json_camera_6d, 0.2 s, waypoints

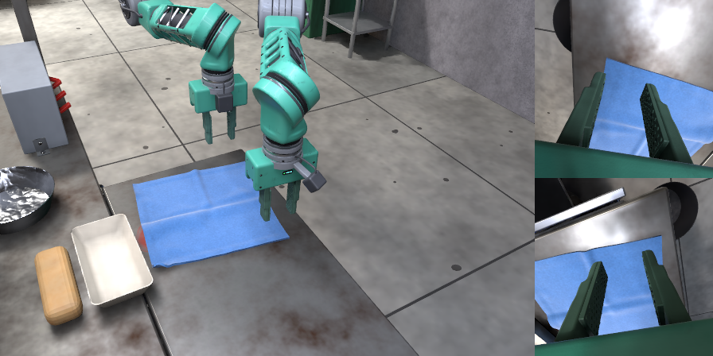R -104 -86 989, -3 78 62, 91 -23 34, 40. L 19 64 810, -3 78 63, -91 23 -33, 40. Base. Camera 1561, 3 -78 -62
{"right": {"position": [-0.104, -0.086, 0.989], "rotation": [-0.407, -0.579, 0.706, 0.913, -0.229, 0.338], "gripper": 0.040}, "left": {"position": [0.019, 0.064, 0.810], "rotation": [0.403, 0.586, -0.703, -0.914, 0.230, -0.333], "gripper": 0.040}, "base": [0.000, 0.000, 0.000]}

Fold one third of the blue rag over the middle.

{"right": {"position": [-0.087, -0.073, 0.996], "rotation": [-0.400, -0.581, 0.709, 0.916, -0.224, 0.332], "gripper": 0.040}, "left": {"position": [0.024, 0.071, 0.829], "rotation": [0.396, 0.588, -0.706, -0.918, 0.225, -0.327], "gripper": 0.040}, "base": [0.000, 0.000, 0.000]}
